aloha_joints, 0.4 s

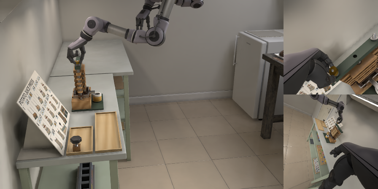R joints -16 50 129 72 -71 -40, 346 -301 328, 0 0 -100, 38 93 0, 96, tips 15 -10 124, 26 103 125, 5 104 125, -11 40 66, -27 37 59. L joints 11 16 95 5 -71 18, 536 398 284, -1 0 -100, -96 -28 1, 17, tips 12 -31 123, 22 -67 124, 5 -59 123, -11 -40 60, -27 -37 55. Torso joints 710. Base. Camera -217 1913 757, 24 -90 -37, -97 -25 -2
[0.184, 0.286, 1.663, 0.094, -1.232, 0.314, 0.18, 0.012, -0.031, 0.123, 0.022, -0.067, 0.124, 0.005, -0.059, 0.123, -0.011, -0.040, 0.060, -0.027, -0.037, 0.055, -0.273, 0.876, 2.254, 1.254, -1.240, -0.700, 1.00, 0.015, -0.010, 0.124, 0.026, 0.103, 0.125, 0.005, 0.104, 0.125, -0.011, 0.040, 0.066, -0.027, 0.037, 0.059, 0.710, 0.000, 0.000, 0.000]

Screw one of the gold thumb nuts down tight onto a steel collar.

[0.179, 0.344, 1.673, 0.271, -1.200, 0.129, 0.03, 0.019, -0.048, 0.119, 0.021, -0.058, 0.123, 0.005, -0.056, 0.122, -0.011, -0.041, 0.057, -0.027, -0.039, 0.051, -0.271, 0.878, 2.252, 1.256, -1.239, -0.700, 1.00, 0.015, -0.010, 0.124, 0.026, 0.103, 0.125, 0.005, 0.104, 0.125, -0.011, 0.040, 0.066, -0.027, 0.038, 0.059, 0.710, 0.000, 0.000, 0.000]
